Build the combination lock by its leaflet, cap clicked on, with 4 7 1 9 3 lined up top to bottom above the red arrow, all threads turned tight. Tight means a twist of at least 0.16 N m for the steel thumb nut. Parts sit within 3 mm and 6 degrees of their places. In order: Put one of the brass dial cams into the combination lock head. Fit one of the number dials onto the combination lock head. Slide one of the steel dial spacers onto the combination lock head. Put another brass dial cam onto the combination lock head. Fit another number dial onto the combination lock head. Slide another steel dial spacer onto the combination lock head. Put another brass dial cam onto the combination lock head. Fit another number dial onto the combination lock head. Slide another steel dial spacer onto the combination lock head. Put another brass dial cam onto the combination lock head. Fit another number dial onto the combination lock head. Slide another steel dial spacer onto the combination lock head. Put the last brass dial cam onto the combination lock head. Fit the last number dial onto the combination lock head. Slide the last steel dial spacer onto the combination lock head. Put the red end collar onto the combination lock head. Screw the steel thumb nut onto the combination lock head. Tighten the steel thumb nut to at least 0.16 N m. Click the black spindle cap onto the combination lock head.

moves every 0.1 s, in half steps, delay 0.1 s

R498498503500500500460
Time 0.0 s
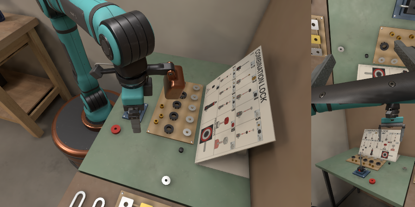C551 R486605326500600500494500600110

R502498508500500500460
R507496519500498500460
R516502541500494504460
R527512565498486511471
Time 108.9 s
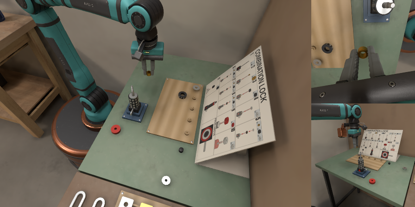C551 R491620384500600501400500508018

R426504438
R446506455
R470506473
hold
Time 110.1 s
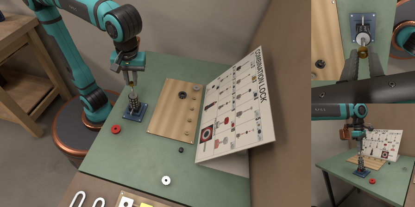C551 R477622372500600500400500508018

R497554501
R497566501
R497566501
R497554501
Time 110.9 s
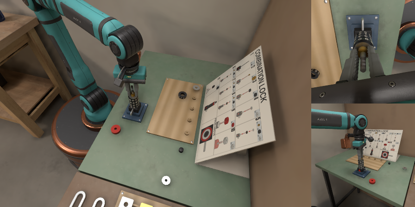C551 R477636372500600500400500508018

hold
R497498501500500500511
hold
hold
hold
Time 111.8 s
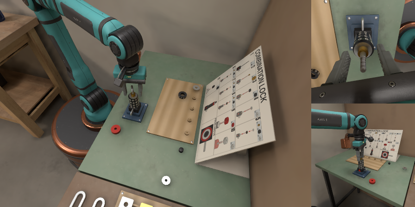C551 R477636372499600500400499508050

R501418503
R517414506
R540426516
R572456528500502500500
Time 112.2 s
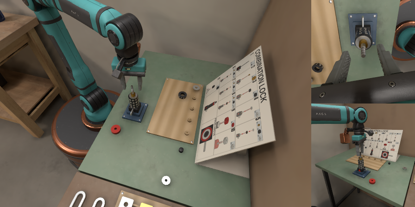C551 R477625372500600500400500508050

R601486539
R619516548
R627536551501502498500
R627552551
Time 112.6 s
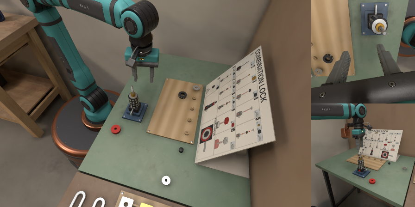C551 R491621377499600500400499509050

R625562550
R620574549501502498500
R614582548
R608592543
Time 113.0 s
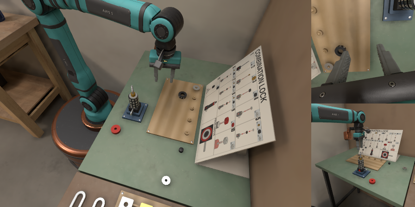C551 R510630385499600500401499510050

R598600540
R583606534501502498500
R565606528
R540590519
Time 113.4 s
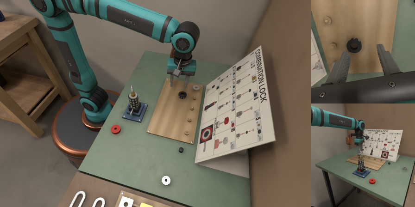C551 R527645391499600500401499511050

R521566511
R507538504
hold
R499506502
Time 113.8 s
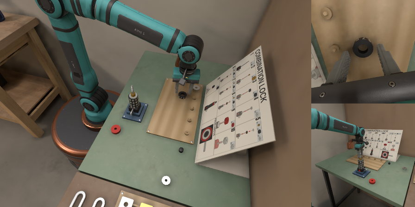C551 R532657394499600500401499511050

hold
hold
hold
R499512502
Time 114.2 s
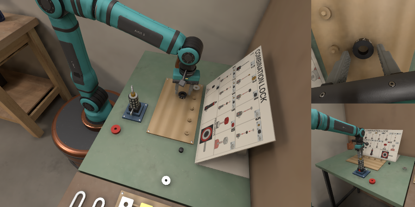C551 R532658394500600501401500511050

R499524502
R499524502
hold
R497504501
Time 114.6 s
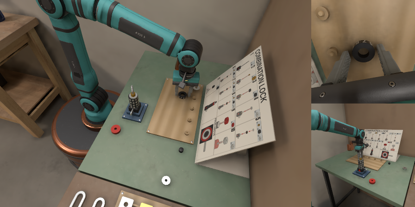C551 R532661394500600501401500511050

hold
R497498501498500499482
hold
hold
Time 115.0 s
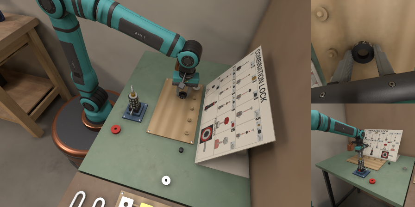C551 R532662394500600500401500511038

hold
R499496502500500500493
R499486502
R497468501
R494438498500496500500
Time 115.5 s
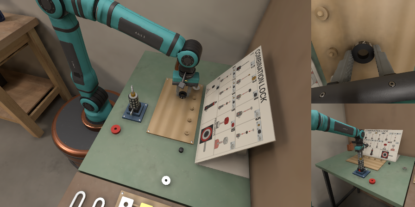C551 R532661394500600500401500511037

R488408497500492500500
R472384492500486500500
R455372485500480500500
R433374475500476500500
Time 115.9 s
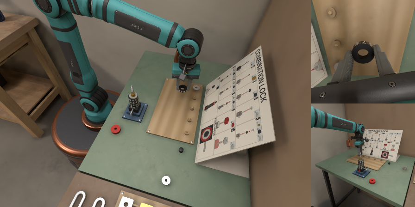C551 R530648393500600500400500507037

R416382467500474500500
R400396464500474500500
R388408459499474502500
R379424455499474502500
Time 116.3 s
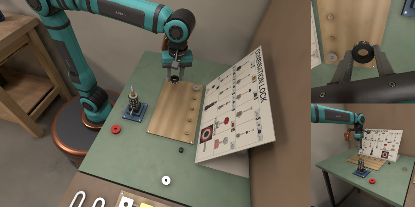C551 R518630388501600501400501493037

R371438452499474502500
R366454449499474502500
R363468450499474502500
R368484450499476502500
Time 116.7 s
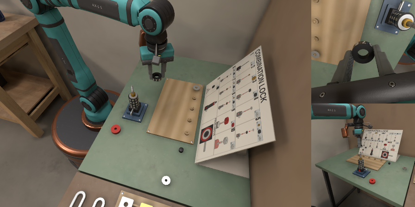C551 R498620380501600501402501478037

R377494454499480502500
R402504463499486502500
R429508473
R459506486
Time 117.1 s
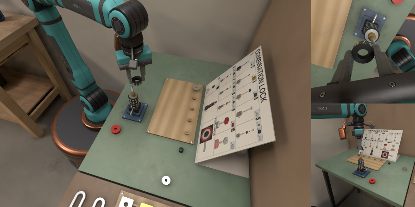C551 R480619373501600501405501468037

R479504491499498502500
hold
hold
hold
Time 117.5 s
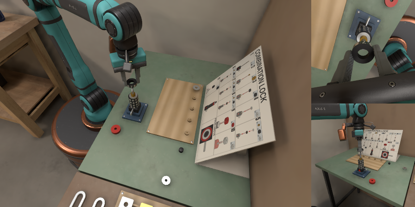C551 R477620372500600500406500467037

R497498501
R497500501
R497510501
R497526501
R497550501
R497568501
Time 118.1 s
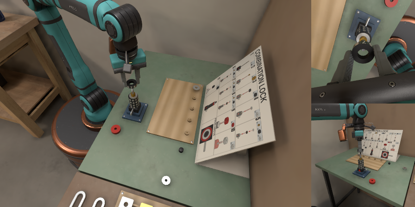C551 R477622372500600500406500467037

R497568501
R497556501
R497534501
hold
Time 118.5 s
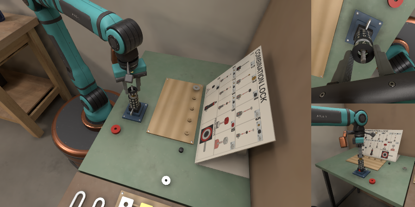C551 R477632372500600500406500467037

hold
R499498502
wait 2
R497506501
R497512501
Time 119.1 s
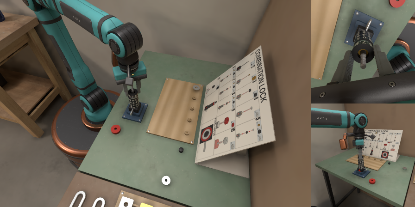C551 R477634372500600500406500467037

hold
R497506501500500500513
hold
hold
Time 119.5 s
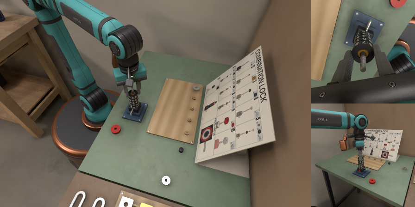C551 R477636372500600500406500467041

hold
R500496500
R500486500
R500472500500500500494
R497446501500502500500
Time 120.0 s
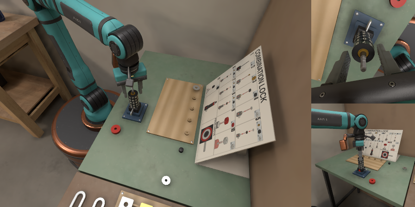C551 R477635372500600500406500467050

R499424502500504500500
R512418508498508499500
R532426516500512500500
R564450530500516500500
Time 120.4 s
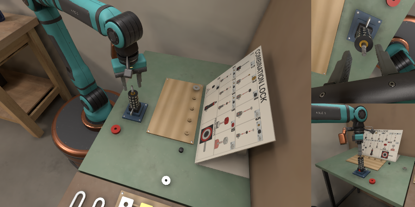C551 R478624372500600500405500469044

R594474542500522500500
R614496552500524500500
R623512556501528498500
R627524558501528498500
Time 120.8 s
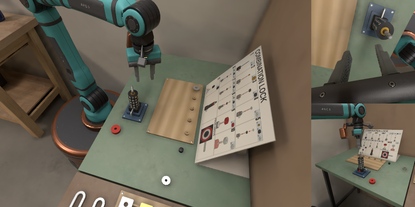C551 R492620379499600500402499480044

R624534559501528498500
R624540559501528498500
R622546558501528498500
R621552557501528498500
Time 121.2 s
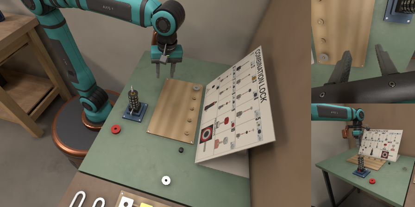C551 R511625387499600500400499496044

R619556556501528498500
R617564554501526498500
R614570552499526497500
R609578552499528497500
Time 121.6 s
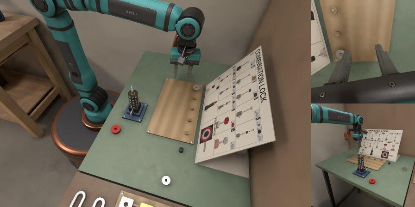C551 R530634396499600500401499511044

R602584549499528497500
R585590541501524498500
R569592533501518498500
R544578521501512498500
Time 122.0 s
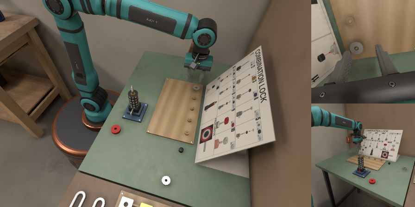C551 R546648403499600500403499525044

R525558514
R508534505
hold
hold
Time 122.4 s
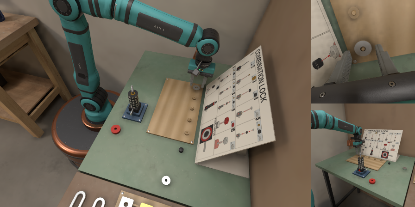C551 R550657405500600500404500528044

hold
hold
R499512502
R499524502
R499524502
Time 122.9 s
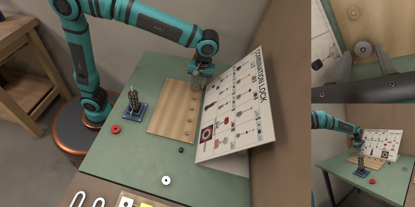C551 R550658405500600500404500528044

hold
hold
hold
R499498502500500500484
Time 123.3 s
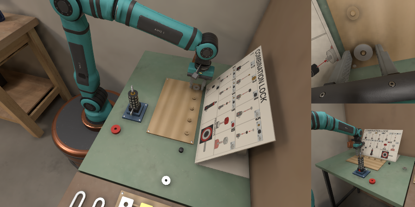C551 R551661405500600500404500528044

hold
hold
hold
R497496501500500500492
R497486501
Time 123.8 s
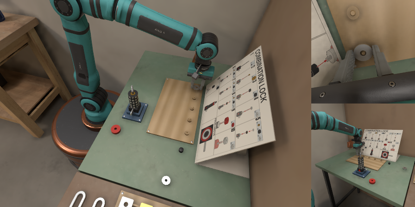C551 R551661405500600500404500528033

R497472501
R494444498500504500500
R486418496500506500500
R468396487500514500500
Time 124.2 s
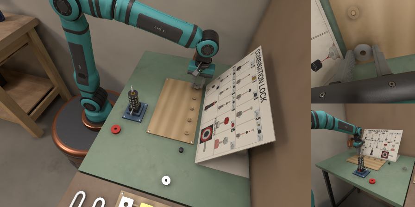C551 R550656405500600500404500529033

R448384478500520500500
R427388469500526500500
R412396462500528500500
R400410456500530500500
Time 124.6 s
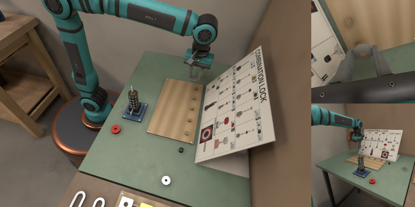C551 R543640402500600501408500539033

R390422453500530500500
R382434450499530502500
R379444448497528501500
R374452447497528501500
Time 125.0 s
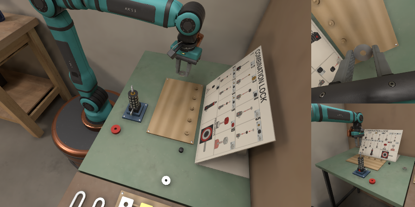C551 R526628394500600501415500553033

R373458446499530502500
R371466445499530502500
R369474444499530502500
R368482443499530502500
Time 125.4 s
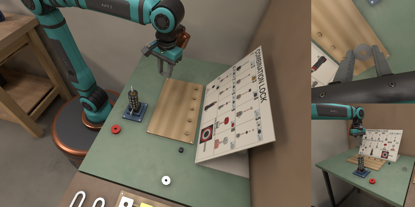C551 R507621385500600501425500566033

R369490444500528500500
R376498446499526502500
R388504452499520502500
R411506461499514502500
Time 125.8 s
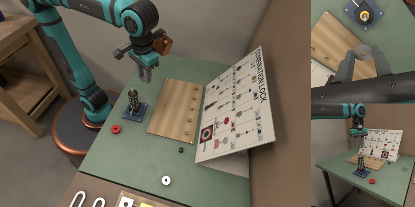C551 R487620377501600501436500577033

R436506473
R463504483
hold
hold
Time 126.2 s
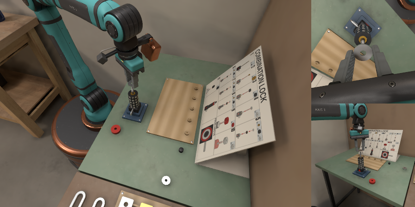C551 R477621372500600501439500579033

hold
hold
R499506502
R499512502
R499522502
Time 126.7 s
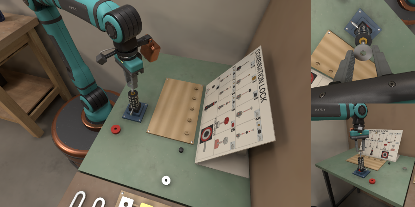C551 R477622372500600501439500579033

R497528501
R497542501
R497552501
R497550501
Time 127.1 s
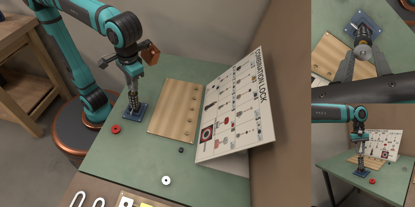C551 R477627372500600501439499579033

R497542501
R497526501498500499500
hold
hold
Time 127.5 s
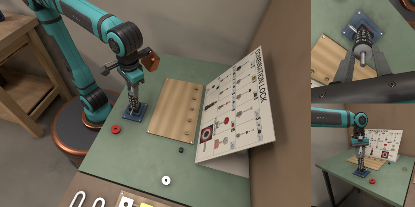C551 R477633372500600500439500579033

hold
hold
R500498500500500500511
hold
hold
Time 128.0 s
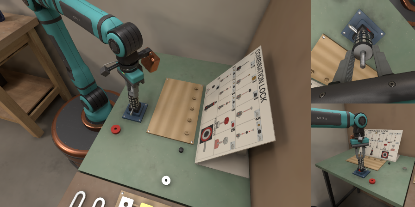C551 R477634372500600500439500579043

hold
R497490501500500500505
R497478501
R497458501500504500500
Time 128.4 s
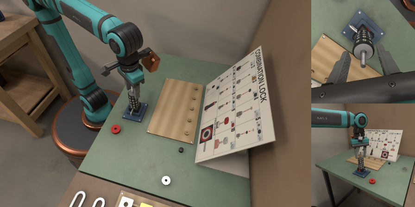C551 R477633372500600500439500579049

R496434500500508500500
R487424487500516500500
R473428468500526500500
R455454445500536500500
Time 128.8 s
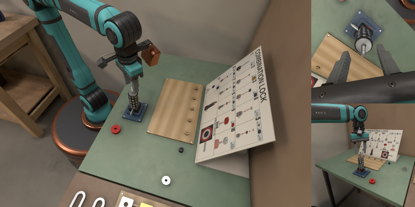C551 R476624371500600500443500582049

R439488425500544500500
R432522418500548500500
R433554419500550500500
R440580428500552500500
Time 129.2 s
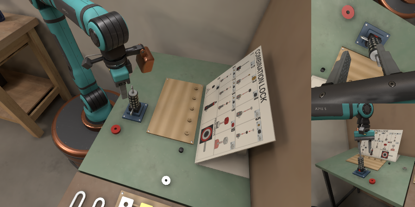C551 R468622360501600501464500593049

R449598439499552502500
R459612452499552502500
R468620465499550502500
R476622475497550501500
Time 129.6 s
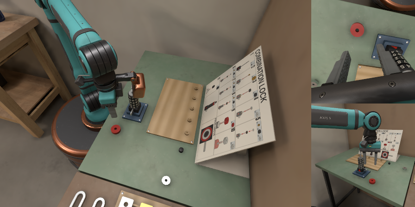C551 R460637350500600501491499600049

R484618485497546501500
R489602491497536501500
R493580496498524499500
R496552500
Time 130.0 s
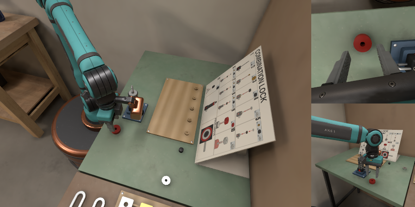C551 R458655347500600500515500599049

R497528501500506500500
hold
hold
hold
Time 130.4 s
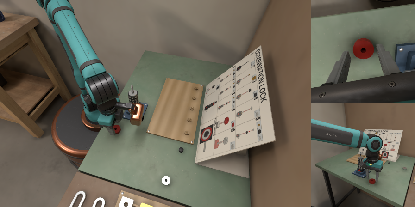C551 R458660347500600500518500598049

hold
R499512502
R499524502
R499524502
hold
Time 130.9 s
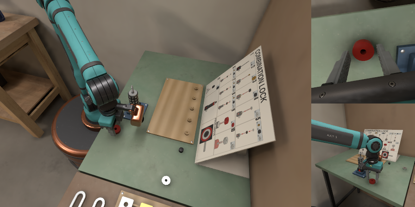C551 R458663347500600500518500598049

R499504502
hold
R497500501498500499484
R497498501
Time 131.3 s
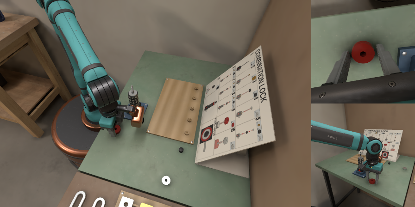C551 R458664347500600500518500598046

hold
hold
R499492502500500500492
R499478502
R499452502500498500500
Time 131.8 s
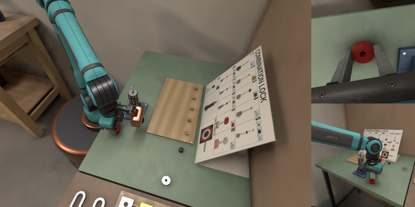C551 R458664347500600500518500598038

R501420503500492500500
R503388509500484500500
R511368516500474500500
R519358529500470500500
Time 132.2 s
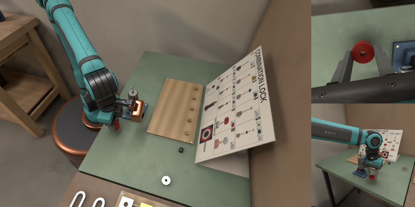C551 R458654348500600500515500599038

R529358540502466501500
R540366557503466499500
R553378570503464499500
R563402583501466498500
